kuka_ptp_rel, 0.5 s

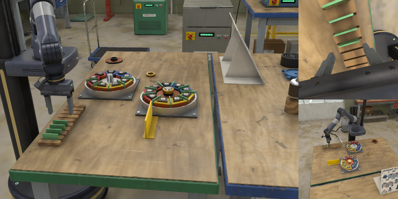R joints 63 59 64 0 57 27, 315 -503 76, 0 0 -100, -100 0 0, 70. Torso joints 590. Base. Camera 813 -1547 641, -14 89 -43, 99 14 -3

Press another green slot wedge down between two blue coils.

PTP_REL {A1 0.74, A2 1.07, A3 -1.90, A4 0.01, A5 0.83, A6 -0.75}
